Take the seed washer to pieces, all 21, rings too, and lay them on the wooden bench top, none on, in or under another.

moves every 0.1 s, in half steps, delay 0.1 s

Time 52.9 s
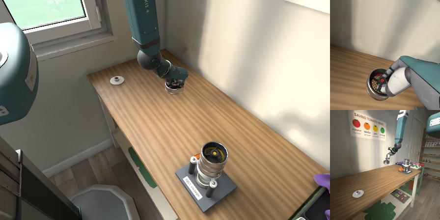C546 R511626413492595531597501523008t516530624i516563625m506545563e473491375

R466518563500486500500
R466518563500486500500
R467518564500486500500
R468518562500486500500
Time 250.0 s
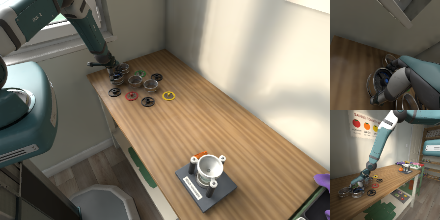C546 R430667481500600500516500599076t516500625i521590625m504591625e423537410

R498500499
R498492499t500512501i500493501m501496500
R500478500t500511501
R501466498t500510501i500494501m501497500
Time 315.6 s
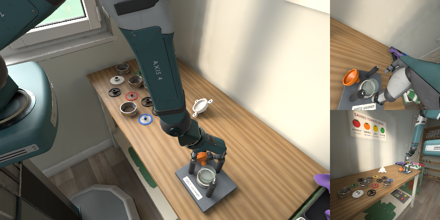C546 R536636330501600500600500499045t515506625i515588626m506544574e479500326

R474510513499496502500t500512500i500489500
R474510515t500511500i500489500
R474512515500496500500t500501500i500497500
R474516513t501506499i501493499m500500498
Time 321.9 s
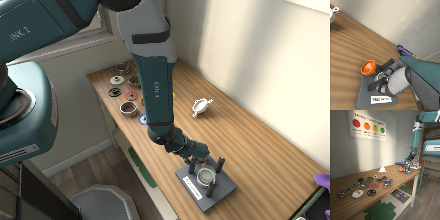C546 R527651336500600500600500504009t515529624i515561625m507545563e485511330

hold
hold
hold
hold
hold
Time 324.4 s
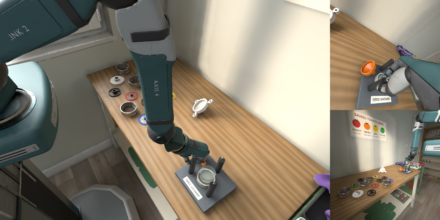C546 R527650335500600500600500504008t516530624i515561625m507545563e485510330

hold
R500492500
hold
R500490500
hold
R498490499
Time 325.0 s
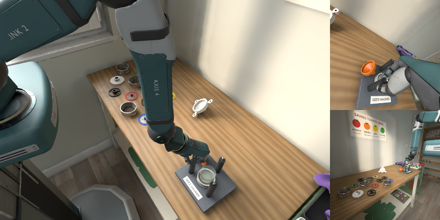C546 R527650336500600500600500504007t515530624i515561625m507545563e485510330

R498490499
hold
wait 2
R498496499
hold
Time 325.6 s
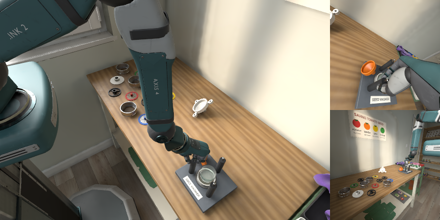C546 R527649336500600500600500504007t516531624i515561625m507545563e485509330

R500498500
R500498500
R500498500
R500500500
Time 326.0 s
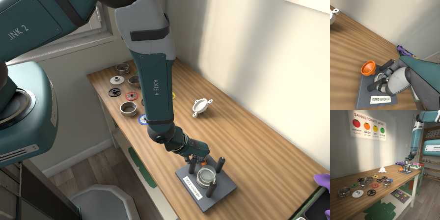C546 R527650336500600500600500504007t516530624i515561625m507545563e485510330

R500502500
R501502498t500518494
hold
hold
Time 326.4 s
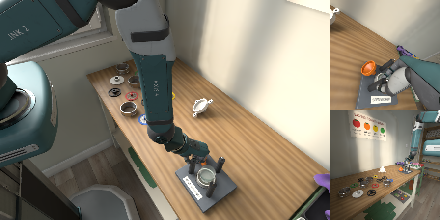C546 R527650336500600500600500504007t516530624i516560625m507545563e485511330

hold
Rt501516495i503485494
Rt500514496i502486495
R498502499t501513496i502488496
Rt500512496
Ri502489496
Rt500509497i501491497
Rt500508498i501492498
R500500500t500509498i501491497
Rt500510498i501490497
hold
Rt500507498i501493498
Rt500508498i501492498
Rt500505499i501495499m500500501
Rt500504499m500500502
Rt500505499
R500500500m500500502
Rm500500502
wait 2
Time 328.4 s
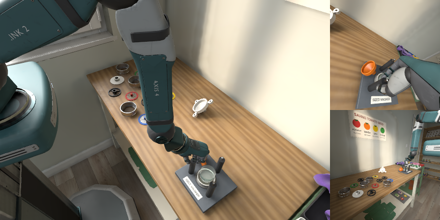C546 R527650336500600500600500504009t516529624i516561626m507545566e485511330

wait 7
Rt501507498i501493498m500500501
Rt500496500i500504500m500500502
Rt500495500i500505500m500500503
Ri499504500m500500503
Rt501498500m500500503
Rt502499500
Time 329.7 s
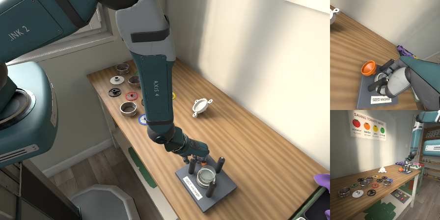C546 R527650336500600500600500504015t516525624i516565626m507544569e485511330

Rt502501500i500499500m500500502
Rt501506499i501494499
Rt500514498i502486498
Rt500517496i502483496
Rt496514497i502485496m500500501
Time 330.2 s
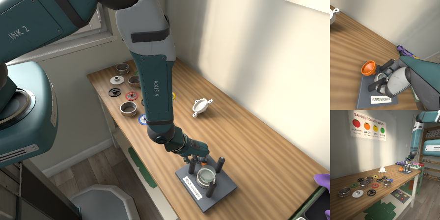C546 R527650336500600500600500504008t518529624i516561625m507544572e485511330

hold
Rt496514496i503485495
Rt496515496i504485495
Rt496516496i505485495
Rt495517496i504484494
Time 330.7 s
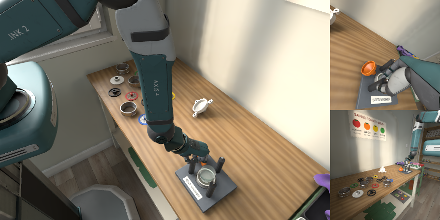C546 R527650336500600500600500504006t516531624i518560626m507544572e485510330

Rt495517496
Rt495517497i499485495
Rt496517496
Rt487502499i504500500m500500501
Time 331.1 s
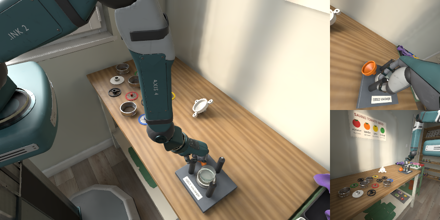C546 R527650336500600500600500504003t515532626i524556625m507544572e485510330

Rt485500498i506502500
Rt486500498i506503500
Rt497498499i501505500
R499500502t507494500i493507500
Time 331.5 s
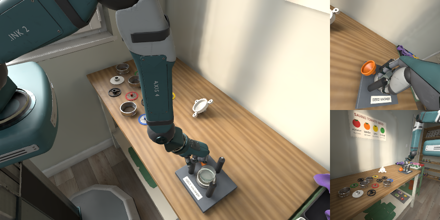C546 R527650336500600500600500504004t501532624i530558625m507544573e485511330

Rt513493500i487507500
Rt514495500i487505500
Rt509501499i493498499
Rt504510498i498490498
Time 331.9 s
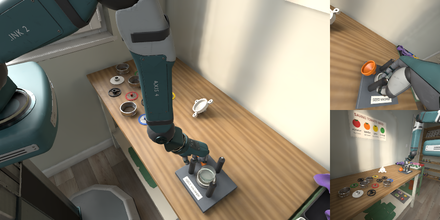C546 R527650336500600500600500504015t515525624i517566625m507544573e485511330

Rt501516497i501484497
Rt497515497i502484496
hold
Rt497514496i503485495
Rt497515496i504485495
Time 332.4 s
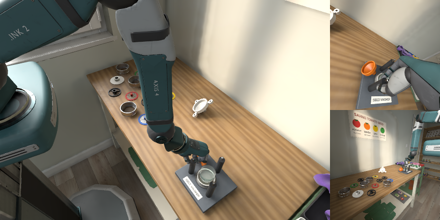C546 R527650336500600500600500504007t516530624i515560625m507544573e485511330

Rt496516496
Ri504484495
Rt495517496
Rt495517496i502483494
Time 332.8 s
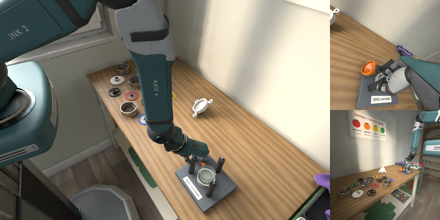C546 R527650336500600500600500504004t515532625i522558626m507544573e485510330

Rt496517496i500485495
Rt498513498i499489497
Rt494508499i500496499
Rt488501499i503504501
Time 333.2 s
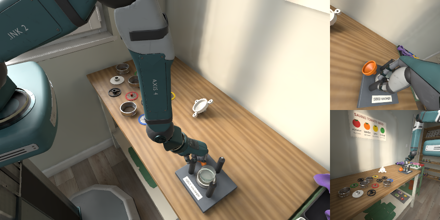C546 R526650336500600500600500504000t514533626i526553625m507544573e485510330

Rt486499498i505506500
Rt490498498i502508501
Rt502495499i496508500
Rt511493500i490508501
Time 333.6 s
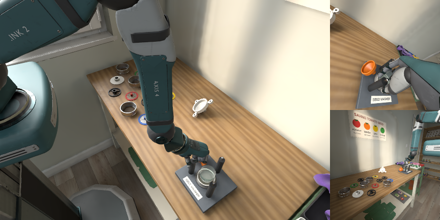C546 R527650336500600500600500504007t503530624i528561626m507544573e485511330

Rt513494500i488505500
Rt499501500i501500500
Rt501501500i497502500
Rt503500500i496502500m499499501
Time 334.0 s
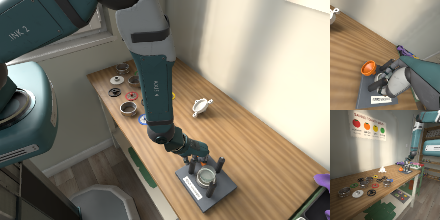C546 R527650336500600500600500504013t510526625i522565626m507544573e485511330

hold
hold
hold
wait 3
Rt500489500i499512500
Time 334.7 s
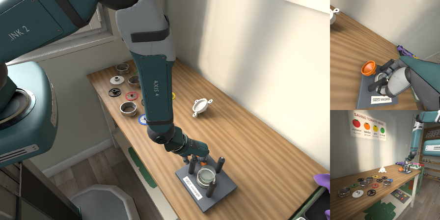C546 R527650336500600500600500504014t515526625i516567626m506543574e485511330

Rt500477500i499524500
Rt500475500i499525500
Ri500516499
hold
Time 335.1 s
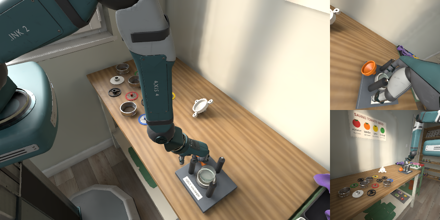C546 R527650336500600500600500504049t515503625i515592626m506543574e485511330

hold
R500496504500498500500
R498492512500496500500
R499490518498492499500
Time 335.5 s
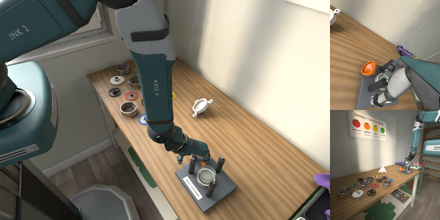C546 R527650337500600500600500505056t515498625i515595625m506543574e485510330

R504490522496488500500
R511492526492482498500
R517496527489478496500
R520500527486476497500
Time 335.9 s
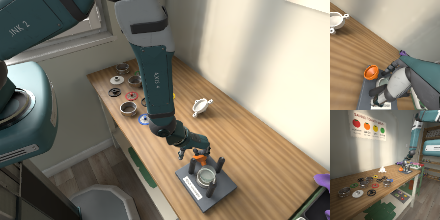C546 R528648341501600496599499515056t515498625i515595625m506543574e484509333

R520500527486474497500
R520500527486474497500
R520500527487476495500
R518508526487476495500
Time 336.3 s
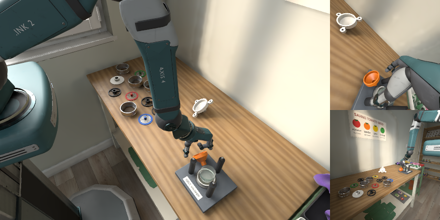C546 R533648346505599486594500533056t515498625i515595625m506543574e484510337

R517520523489480496500
R512530516492486498500
R507536508
R503534504
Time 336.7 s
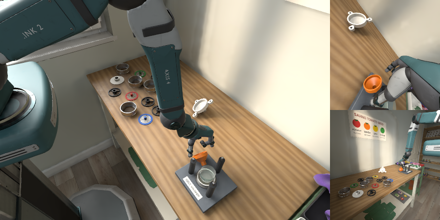C546 R536653349510597480590500544056t515498625i515595625m506543574e486514340

R499528502
R499516502
hold
hold
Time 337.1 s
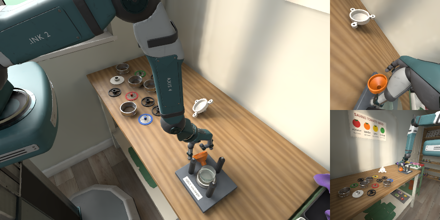C546 R536658350510598480590500544056t515498625i515595625m506543574e488519341

R500500500i500498500
R503504499t500503500i500495500
R503508499i500495500
R503512499t500503500
R502516501t500503500
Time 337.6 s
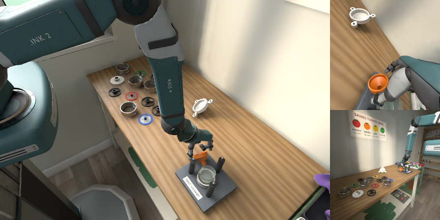C546 R536659350510598480590500544051t515501625i515590625m506543574e488520341

R503516499t500499500i500499500
R503516499t500503500i500495500m500500499
R503512499t500502500i500499500m501500500
R503508499501502498500i500497500
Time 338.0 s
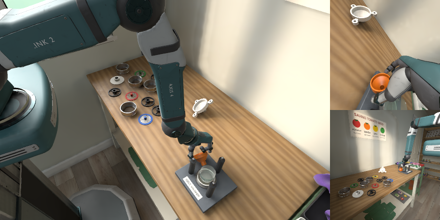C546 R537662350510598480590500544047t515503625i515587625m506543574e489523341

R502504501i500503500
R500502500500500500500i500502500
Rm499500500
hold
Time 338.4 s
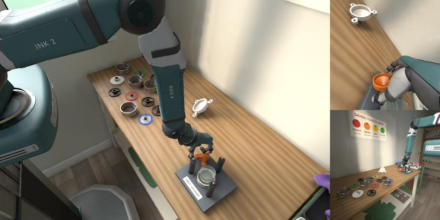C546 R537663350510598480590500544047t515504625i515589625m507543574e490525341

hold
Rt500503500i500495500
hold
Ri500495500
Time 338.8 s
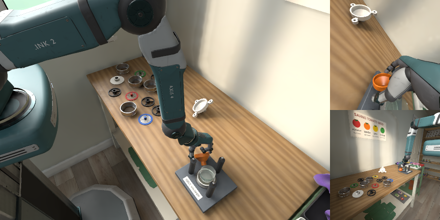C546 R537663350510598480590500544044t515505625i515586625m506543574e490525341

Rt500503500i500495500
Ri500495500
Rt500503500i500495500
Rt500503500i500495500
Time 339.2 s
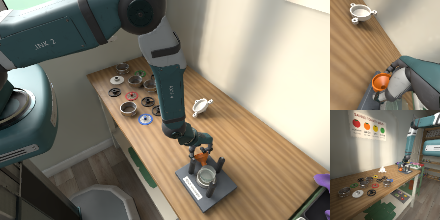C546 R537663350510598480590500544038t515508625i515580625m506543574e490525341

Ri500495500
Rt500502500i500497500
Rt500505500i500495500m500500497
hold
Rt501506499i501494499m501500497
Rt501507499i501494499m501500497
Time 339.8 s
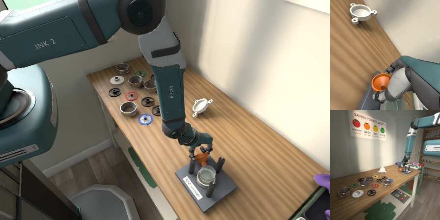C546 R537663350510598480590500544036t515509625i515578626m506543572e490525341

Rm500500497
Rm500500497
hold
Rt500506500m500500497
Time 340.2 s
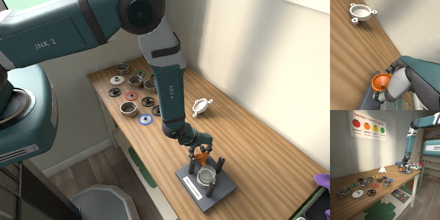C546 R537663350510598480590500544036t515510624i515578625m507543567e490525341

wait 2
R499494502
R497488505
R495482513500498500500
R495480522500494500500
